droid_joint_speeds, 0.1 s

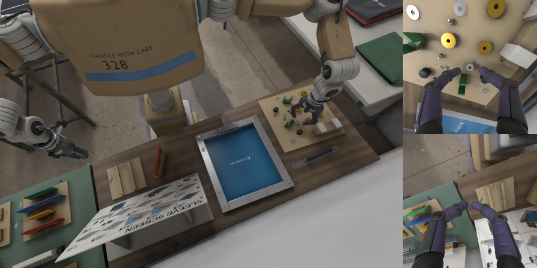R joints 93 55 -98 138 -85 -4 95, 260 -310 162, 0 0 -100, 20 98 0, 4, tips 0 -11 146, 0 10 146. L joints 72 83 -104 85 -58 0 -55, 251 586 44, 0 0 -100, 84 54 0, 34, tips 0 25 146, 0 -25 147. Torso joints 631. Base. Camera 582 132 836, -42 2 -91, 20 98 -7

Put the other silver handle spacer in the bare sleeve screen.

[0.00, 0.00, 0.00, 0.00, 0.00, 0.00, 0.00, 0.96, 0.000, 0.000, 0.000, 0.000, 0.000, 0.000, -0.12, -0.10, -0.04, -0.07, 0.16, 0.00, 0.03, 0.81, 0.000, -0.029, 0.000, 0.000, 0.025, 0.000, 0.000, 0.000, 0.000, 0.00]
